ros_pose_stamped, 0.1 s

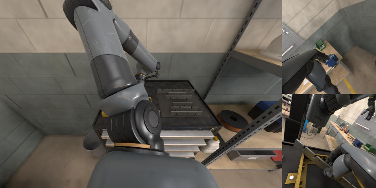R 107 -477 47, -6 21 -98, 43 89 16, 11, tips 16 33 124, 25 60 125, 6 60 125, -13 40 67. L 498 -41 337, 0 0 -100, -100 0 0, 96, tips 17 13 122, 29 -106 123, 6 -107 125, -18 -107 121. Head -85 39. Camera 58 -86 437, 7 -77 -63, -100 -9 0
right_pose: {position: {x: 0.1070, y: -0.4767, z: 0.0472}, orientation: {x: -0.217, y: -0.970, z: -0.095, w: 0.053}}
right_gripper: {position: 0.0106}
right_thumb: {thumb_x: 0.0165, thumb_y: 0.0330, thumb_z: 0.1236}
right_index: {index_x: 0.0247, index_y: 0.0602, index_z: 0.1252}
right_middle: {middle_x: 0.0056, middle_y: 0.0600, middle_z: 0.1249}
right_ring: {ring_x: -0.0131, ring_y: 0.0403, ring_z: 0.0669}
left_pose: {position: {x: 0.4984, y: -0.0409, z: 0.3374}, orientation: {x: 0.707, y: -0.707, z: 0.000, w: 0.000}}
left_gripper: {position: 0.0960}
left_thumb: {thumb_x: 0.0168, thumb_y: 0.0126, thumb_z: 0.1220}
left_index: {index_x: 0.0291, index_y: -0.1060, index_z: 0.1235}
left_middle: {middle_x: 0.0056, middle_y: -0.1069, middle_z: 0.1246}
left_ring: {ring_x: -0.0180, ring_y: -0.1070, ring_z: 0.1210}
head: {pan: -1.481, tilt: 0.679}

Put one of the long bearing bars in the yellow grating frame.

right_pose: {position: {x: 0.1070, y: -0.4769, z: 0.0473}, orientation: {x: -0.217, y: -0.970, z: -0.095, w: 0.053}}
right_gripper: {position: 0.0004}
right_thumb: {thumb_x: 0.0165, thumb_y: 0.0378, thumb_z: 0.1236}
right_index: {index_x: 0.0236, index_y: 0.0523, index_z: 0.1248}
right_middle: {middle_x: 0.0056, middle_y: 0.0542, middle_z: 0.1249}
right_ring: {ring_x: -0.0133, ring_y: 0.0402, ring_z: 0.0664}
left_pose: {position: {x: 0.4985, y: -0.0409, z: 0.3374}, orientation: {x: 0.708, y: -0.706, z: 0.000, w: 0.000}}
